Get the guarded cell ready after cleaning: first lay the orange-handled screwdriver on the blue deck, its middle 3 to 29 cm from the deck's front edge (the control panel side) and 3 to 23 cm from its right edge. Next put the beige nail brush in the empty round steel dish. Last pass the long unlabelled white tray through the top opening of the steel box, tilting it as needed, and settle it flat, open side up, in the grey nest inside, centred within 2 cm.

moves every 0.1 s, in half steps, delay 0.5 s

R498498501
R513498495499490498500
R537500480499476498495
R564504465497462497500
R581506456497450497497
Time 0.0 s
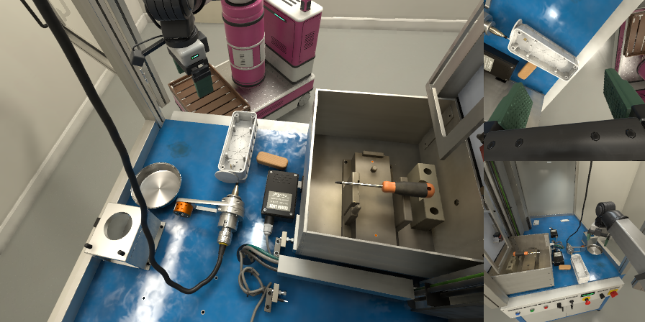C558 R462611375500600500444500583094e464571398

R591506452495444498500
R595506448495442498497
R593508447495444498500
R591508448497442497496
R592508450497442497500
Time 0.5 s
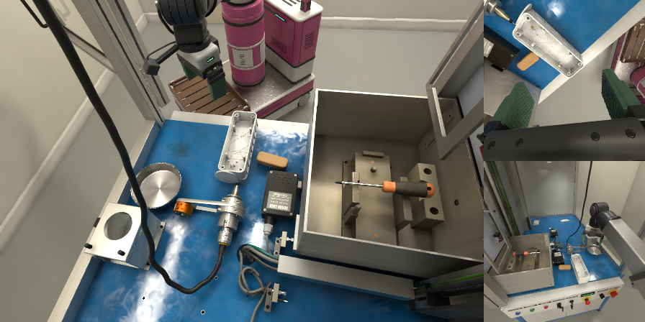C558 R471612370501600499430502571086e469572395

R592508451494442496497
R594508451492444497500
R592506450493444499497
R593506447495442498500
R591508448495442498496
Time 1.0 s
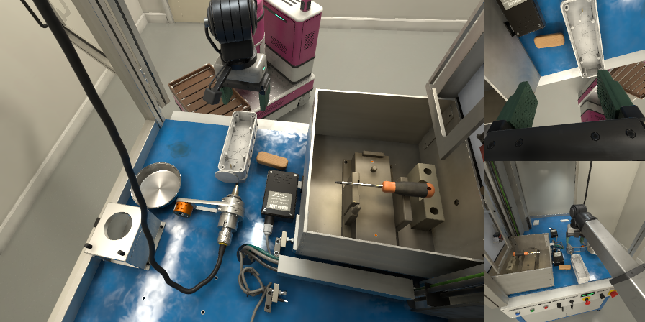C558 R494615357504600497404505528079e489574384

R594508449495444498500
R592506451493444499497
R594506451493442499500
R592508450493442499496
R593508447493444499500
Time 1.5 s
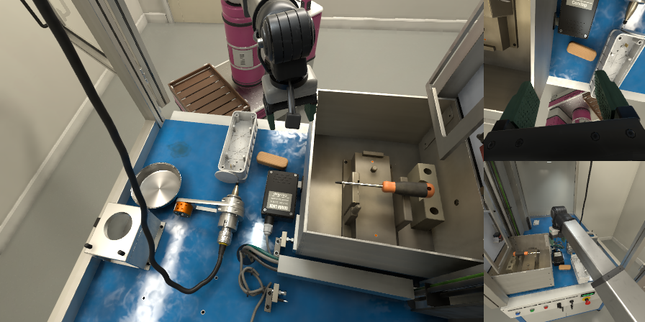C558 R518618344508600495403507478069e509576372

R593508447493444499497
R594510449493444499500
R592514451493442499500
R584532457493446499500
R574558463496452500500
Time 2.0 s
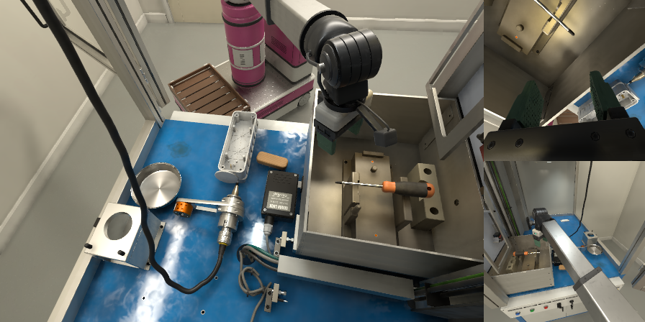C558 R543620331511599495425505434062e530578359

R550568475496466500500
R533556485497478499500
R515534494500488500500
R506514498500494500500
hold
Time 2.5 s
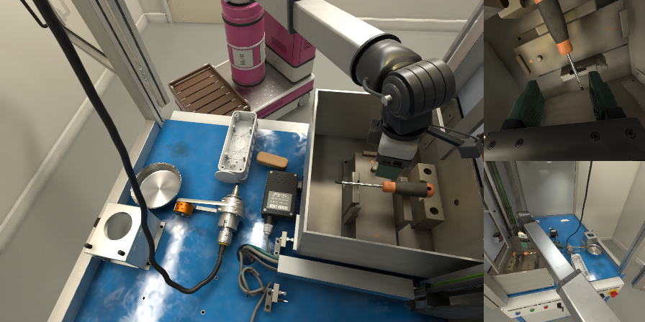C558 R566627319514599495465501406059e550582346

hold
hold
hold
hold
R496494502
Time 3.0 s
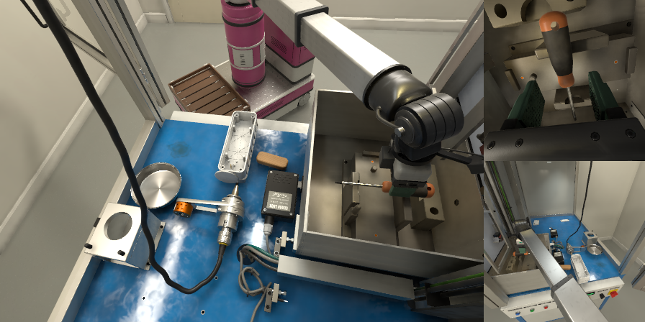C558 R572638316515599497479500402059e558594342

R494492500
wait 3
R503520501
R507542501
R509552501500498500500
R507542501
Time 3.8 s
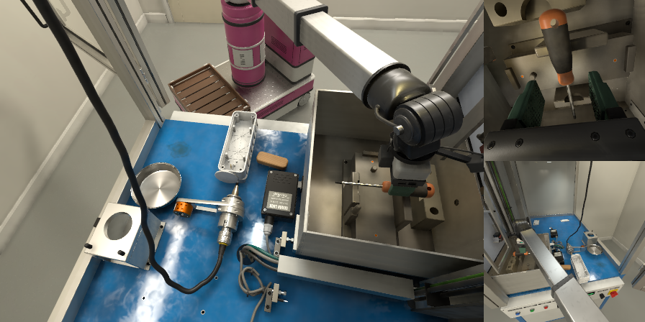C558 R572637316515599496479500402059e557593342

R504532500
R503520501
R501508502
hold
hold
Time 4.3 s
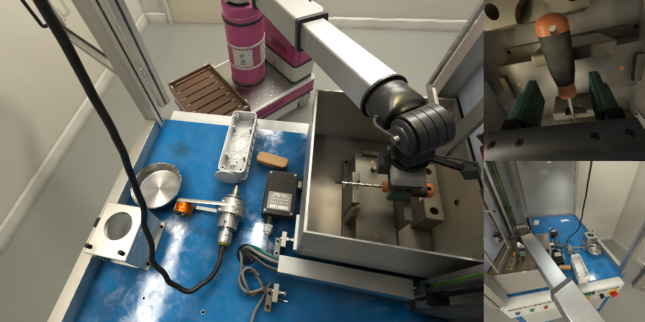C558 R573645316515599497480500402059e558599342

R498496501500500500460
R498496501500500500460
R498496501500500500460
R498496501500500500464
hold
hold
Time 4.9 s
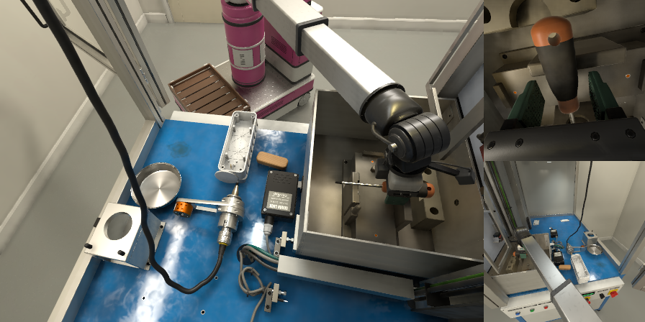C558 R574649316515599497480500402059e559605342

R496486502
R493466503
R486440503
R483420505
R476412505
R473412507
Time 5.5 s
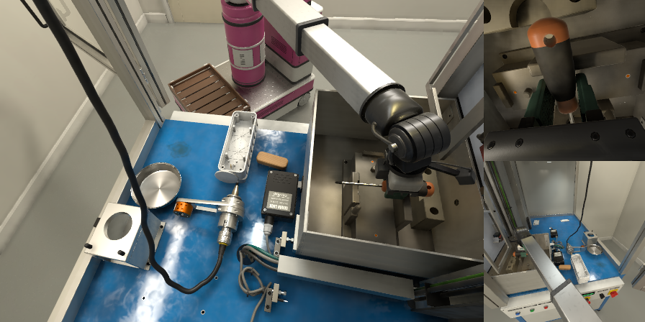C558 R574649316515599497480500402031e560605342

R473422507
R479440506
R486460503
R493480503
hold
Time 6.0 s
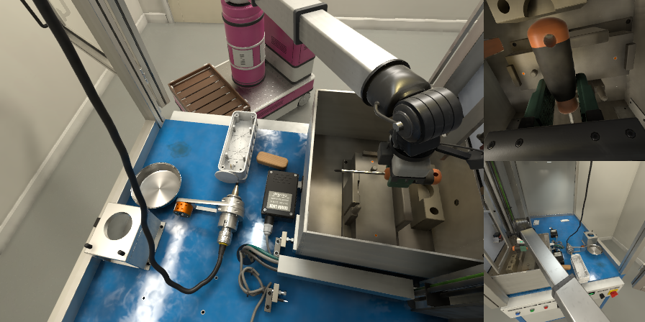C558 R570633317515599497480500402031e557592343

hold
R498496501
R493496503
R471496514
R443496530500502500500
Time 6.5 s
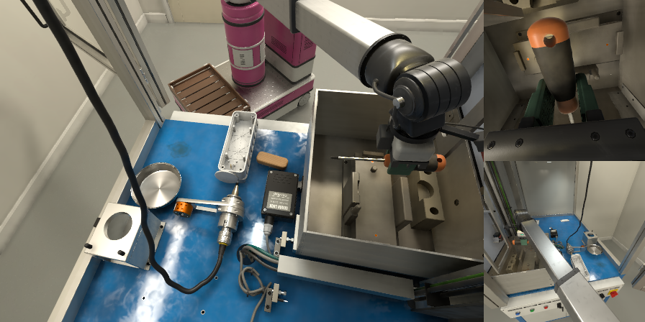C558 R567623318515599497480500402031e553580343

R417494545500504500500
R402494555500506500500
R394494558
R390496558501504502500
R392494557501504502500
R392494559501506502500
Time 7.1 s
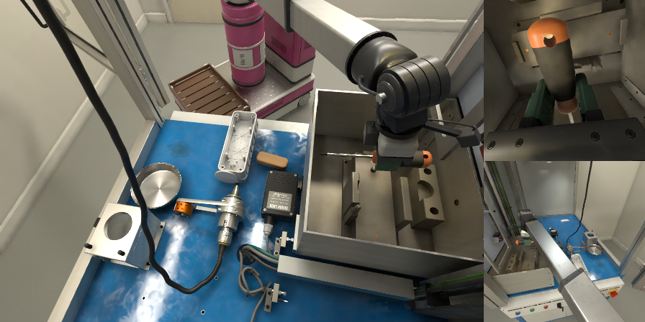C558 R559623321515599497479500402031e548580346

R394494558501506502500
R392494557501506502500
R393494556
R393496556500504500500
R396500558501506502500
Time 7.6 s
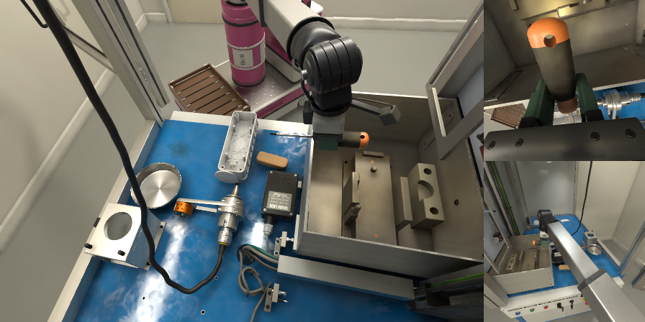C558 R533623335514599496475500403031e524581360

R393504556501506502500
R393508556501506502500
R393514556500506500500
R396522558501506502500
R398528557501506502500
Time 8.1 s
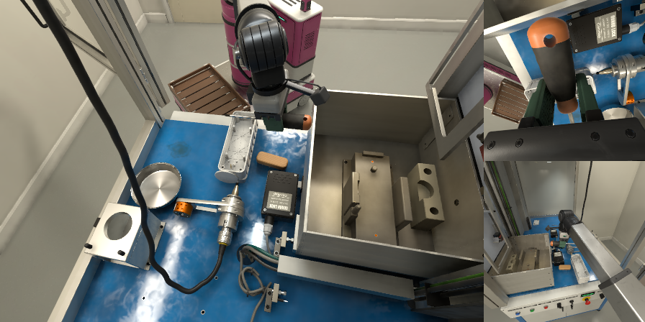C558 R507622349514599496471500404031e500581374

R401536553501506502500
R402544551501508502500
R408554549501508502500
R416564547501508502500
R424576542501508502500
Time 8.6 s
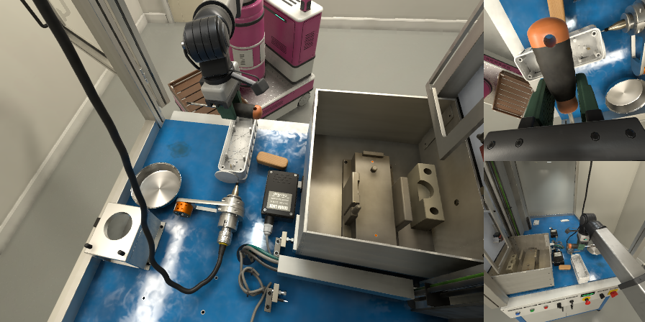C558 R480627363512599496466500406031e477584388

R435588535
R449598527500504500500
R463604521498504501500
R479606513501504502500
R490600506501502502500
